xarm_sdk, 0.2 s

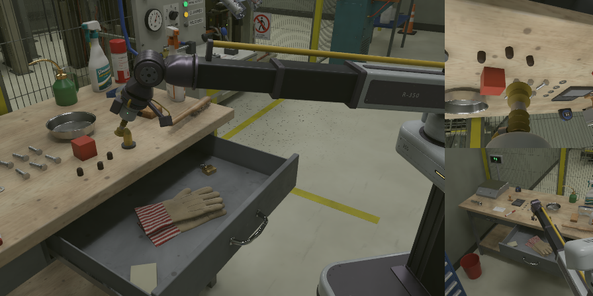R 954 -56 1021, 47 -14 -87, 29 96 0, 40. Camera 853 810 1448, -16 -86 -49, -98 18 0
arm.set_servo_cartesian([954.5, -55.7, 1020.6, 179.7, 29.1, 163.2])
arm.set_gripper_position(850)

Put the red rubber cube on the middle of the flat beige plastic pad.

arm.set_servo_cartesian([995.5, -99.9, 1022.9, 180.1, 21.9, 167.9])
